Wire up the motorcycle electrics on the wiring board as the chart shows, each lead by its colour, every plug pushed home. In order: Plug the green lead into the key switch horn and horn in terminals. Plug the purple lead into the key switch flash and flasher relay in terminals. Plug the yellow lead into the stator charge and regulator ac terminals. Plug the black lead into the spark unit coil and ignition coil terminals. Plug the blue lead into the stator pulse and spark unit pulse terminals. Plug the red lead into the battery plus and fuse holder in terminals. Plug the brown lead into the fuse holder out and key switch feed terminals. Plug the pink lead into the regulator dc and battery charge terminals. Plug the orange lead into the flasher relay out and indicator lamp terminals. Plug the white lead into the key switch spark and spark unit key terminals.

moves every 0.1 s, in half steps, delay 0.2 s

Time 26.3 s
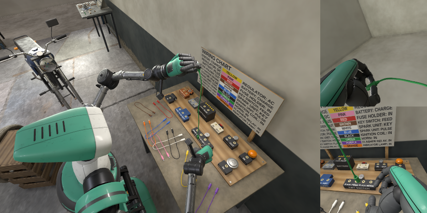C546 R532694364480573565596500529011t517528606i518565608m506543574r490540566l479539560e492674245 L530588389600500504497577564000t518463605i519443607m507455563r490457556l478459551e413633444

hold
hold
hold
hold
hold
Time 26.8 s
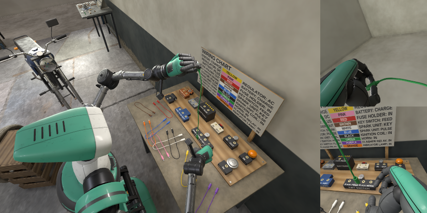C546 R532694364480573565596500529011t517528606i518565608m506543574r490540566l479539560e492674245 L530588389600500504497577564000t518463605i519443607m507455563r490457556l478459551e413633444

hold
hold
hold
hold
hold
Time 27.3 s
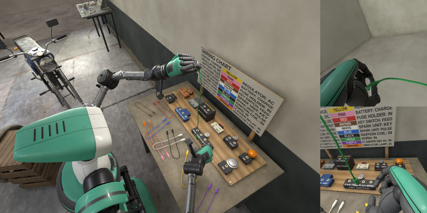C546 R532694364480573565596500529011t517528606i518565608m506543574r490540566l479539560e492674245 L530588389600500504497577564000t518463605i519443607m507455563r490457556l478459551e413633444

hold
hold
hold
hold
hold
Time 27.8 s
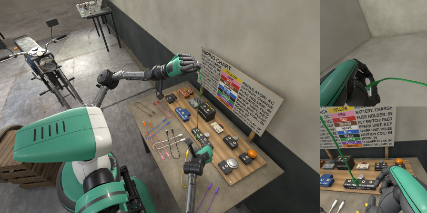C546 R532694364480573565596500529011t517528606i518565608m506543574r490540566l479539560e492674245 L530588389600500504497577564000t518463605i519443607m507455563r490457556l478459551e413633444

R500496515502500492500
R502494532504500486500e514500518
R502496548505500483500
R500494554505500483500
R495496550503500488500
R491496539503500495500
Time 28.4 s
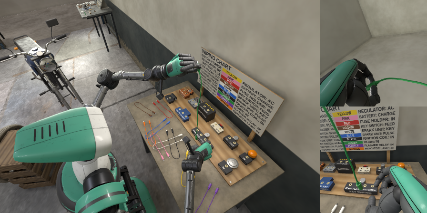C546 R532693371487573567595491529011t517528606i518566608m506543574r490540566l479539560e496675250 L530588389600500504497577564000t518463605i519443607m507455563r490457556l478459551e413633444

R493498527
R495498519
R497498510
hold
hold
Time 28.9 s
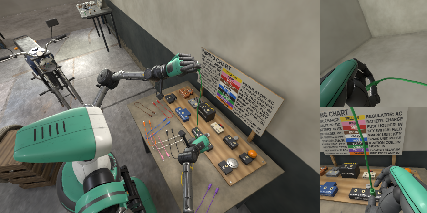C546 R531693379489572568595487529011t517528606i518566608m506543574r490540566l479539560e499676255 L530588389600500504497577564000t518463605i519443607m507455563r490457556l478459551e413633444

hold
hold
R497500497
R493502496499500502500
hold
